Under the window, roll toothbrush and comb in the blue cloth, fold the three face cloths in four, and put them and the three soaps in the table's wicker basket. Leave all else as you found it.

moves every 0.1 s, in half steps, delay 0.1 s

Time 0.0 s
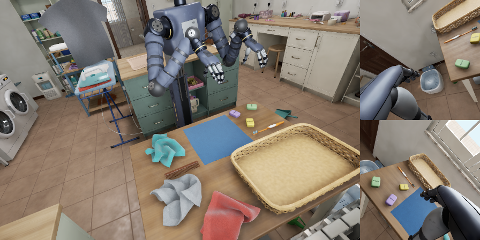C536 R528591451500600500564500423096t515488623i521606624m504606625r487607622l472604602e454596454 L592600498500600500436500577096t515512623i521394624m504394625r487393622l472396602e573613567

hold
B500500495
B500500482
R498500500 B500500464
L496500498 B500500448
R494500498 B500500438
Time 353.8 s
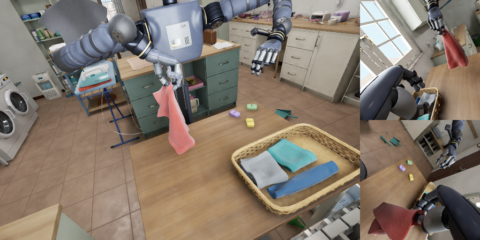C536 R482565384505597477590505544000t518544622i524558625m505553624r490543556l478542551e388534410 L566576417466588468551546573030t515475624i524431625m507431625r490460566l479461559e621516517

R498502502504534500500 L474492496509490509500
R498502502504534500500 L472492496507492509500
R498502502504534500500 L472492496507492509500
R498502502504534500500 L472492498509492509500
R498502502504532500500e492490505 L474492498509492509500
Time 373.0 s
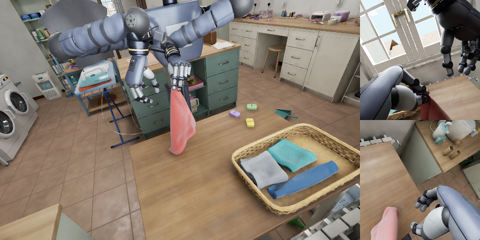C536 R465568381525593527435537433029t515525624i524569625m506569625r490540566l478539560e393523407 L486572397491583445452544575000t515461626i527452625m508449627r490457556l478458551e553517437

hold
hold
hold
hold
hold
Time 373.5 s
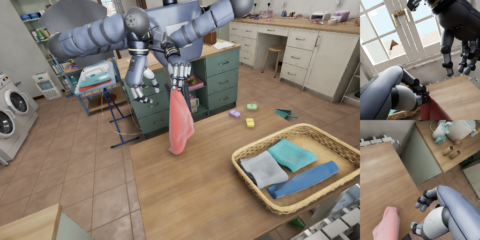C536 R465568381525593527435537433029t515525624i524569625m506569625r490540566l478539560e393523407 L486572397491583445452544576000t515461626i527452625m508449627r490457556l478458551e553517437

hold
hold
hold
hold
hold
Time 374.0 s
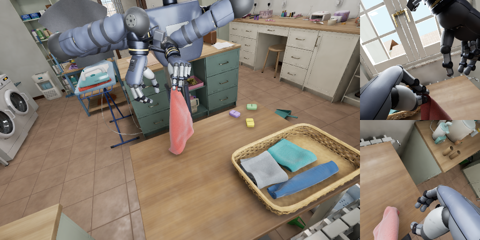C536 R465568381525593527435537433029t515525624i524569625m506569625r490540566l478539560e393523407 L486572397491583445452544576000t515461626i527452625m508449627r490457556l478458551e553517437

hold
hold
hold
hold
hold
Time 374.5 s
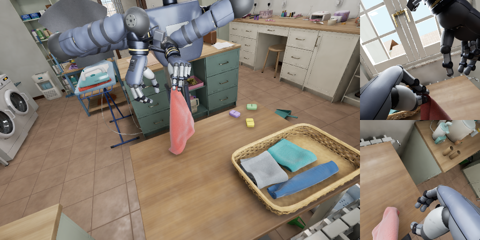C536 R465568381525593527435537433029t515525624i524569625m506569625r490540566l478539560e393523407 L486572397491583445452544575000t515461626i527452625m508449627r490457556l478458551e553517437

hold
hold
hold
hold
hold
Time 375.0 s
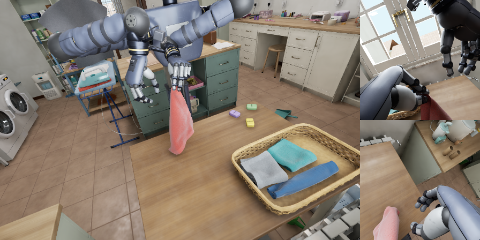C536 R465568381525593527435537433029t515525624i524569625m506569625r490540566l478539560e393523407 L486572397491583445452544575000t515461626i527452625m508449627r490457556l478458551e553517437

hold
hold
R496502500498488502500 L516490499506498500500e526512502
R492506497494476504500 L530478496510496501500e546518505
R490508497492470503500 L538474494512494501500e543494511
R492508497494470504500e483500511 L538476494512494501500e535474514
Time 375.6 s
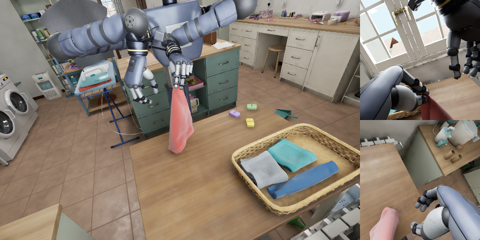C536 R464569380521594527443534425029t515525624i524569625m506569625r490540566l478539560e391524409 L490569397492586449450541577000t515461626i527452625m508449627r490457556l478458551e560518439

R490508497494472504500 L536474494512494503500
R488508497492472503500 L534474494512496503500
R488510499492470503500 L536476494512496501500
R490510499494470506500 L538476494512494501500
R500512504494470506500 L538476494512494501500
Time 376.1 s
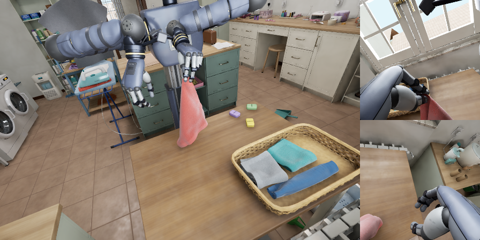C536 R461571380510596525465527410029t515525624i524569625m506569625r490540566l478539560e386525412 L500563396493591459446531578000t515461626i527452625m508449627r490457556l478458551e569514443

R507514509492468505500 L536476494512494501500
R511516511492468505500 L533482492512492501500
R511516511492468505500 L529492492512490503500i493511495
R509518511492468505500 L527496492512488503500e512494507
R509518511492468505500 L527496492512488503500
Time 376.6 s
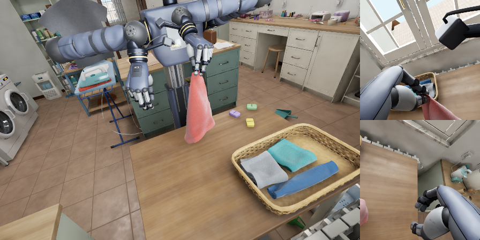C536 R462575382498598519492519402029t515525624i524569625m506569625r490540566l478539560e385527412 L509559394494595469440521577000t514461625i524451625m508449626r490457556l478458551e575512446

R511518513492468505500 L529494490512488503500i497514494
R511516513492466505500 L529496492512488503500
R511516513492466505500e498502504 L529496492512488503500
R509516511492468505500e498502504 L527496492512488505500
R509518511492468505500e498500504 L527496492512488505500
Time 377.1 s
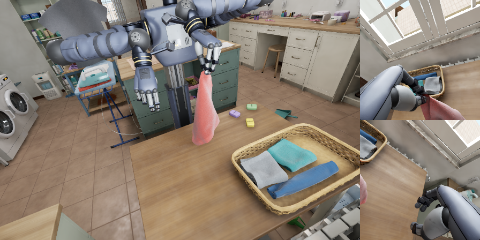C536 R465580384488599509521511403029t515525624i524569625m506569625r490540566l478539560e384528413 L516558392494598479431511571000t513461625i521451625m507449626r490457556l478458551e578512447

R509518513492468505500e492506505 L527496492514488503500
R509516513492468505500e494508504 L529496492514488503500e506490506
R509518513491466507500 L529494492512488503500e505480508
R509518513492466505500 L529494492512488503500e504484506
R509518513492468505500 L528496494512488503500e502486506
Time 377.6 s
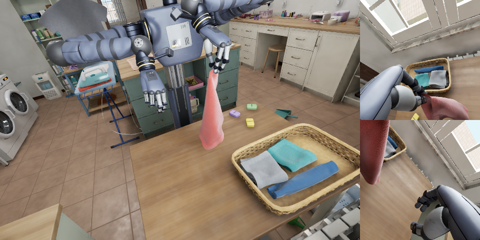C536 R467585387481598496549506413029t515525624i524569625m506569625r490540566l478539560e382529414 L523557390493599490423501564000t513461625i521451625m508449626r490457556l478458551e580510449

R515516515490472505500 L529496492512488503500e502484506
R521516517488476507500 L527496492512488503500e500484506
R523514518488476507500 L529496492514488503500e502492504
R523514518488476507500 L529496492514488505500e502498502
R523516518486478507500 L529496492512488505500
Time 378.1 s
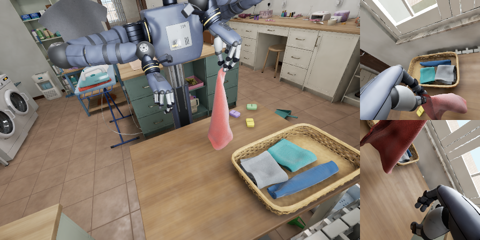C536 R471589390478596481569502428029t515525624i524569625m506569625r490540566l478539560e385531412 L531556388490600501416491554000t513461625i521451625m508449626r490457556l478458551e580507450

R523516520486478507500 L525496492510488503500
R523514520486476507500 L514498495508494501500
R523514518488476507500
R521516517488478507500 L500500502
R521516519486478507500
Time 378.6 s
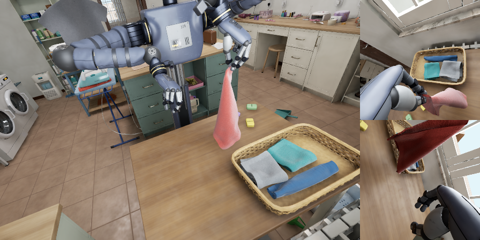C536 R478593394477590464583499444029t515525624i524569625m506569625r490540566l478539560e391534408 L535555387488599507414486548000t513461625i521451625m508449626r490457556l478458551e580507450

R521516519486476507500
R523516518488476507500
R521516515488476507500
R521516517486476507500
R521516517486476507500e521506487
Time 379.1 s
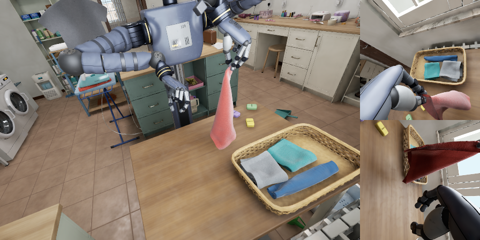C536 R483597398481583448593499464029t515525624i524569625m506569625r490540566l478539560e396538405 L535555387488599507414487548000t513461625i521451625m508449626r490457556l478458551e580507450

R519514517488478505500
R511508511492488503500
hold
hold
R500500500
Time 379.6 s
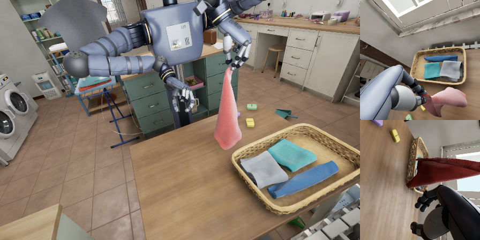C536 R487599401485578440597500476029t515525624i524569625m506569625r490540566l478539560e400539403 L535555387488599507414487548000t513461625i521451625m508449626r490457556l478458551e580508450

hold
hold
hold
hold
hold
